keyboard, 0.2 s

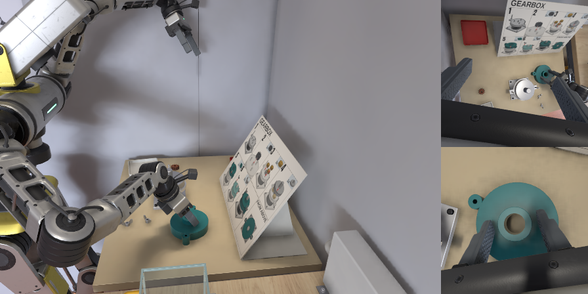R -81 610 777, 40 87 29, 59 0 -80, 58. L -92 181 1137, 50 81 -30, -19 -24 -95, 110. Base. Camera 655, 1 43 90, 100 -3 0

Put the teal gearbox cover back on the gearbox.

R> x37
